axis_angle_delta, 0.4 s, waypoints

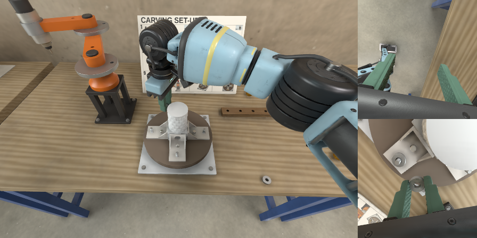R 579 43 104, 0 0 -100, -90 43 0, 22. L 262 480 207, 1 1 -100, 100 -2 1, 68. Base. Head 0 50. Camera 209 0 471, 64 0 -77, 0 -100 0

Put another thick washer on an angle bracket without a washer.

right position: -5.1 3.7 -0.1; rotation: 0.01 0.01 1.00 16.9; gripper: 0.0
left position: 0.0 0.0 0.0; rotation: -0.78 -0.63 -0.01 0.1
base: 0.0 0.0 0.0
head: 0.1 0.0
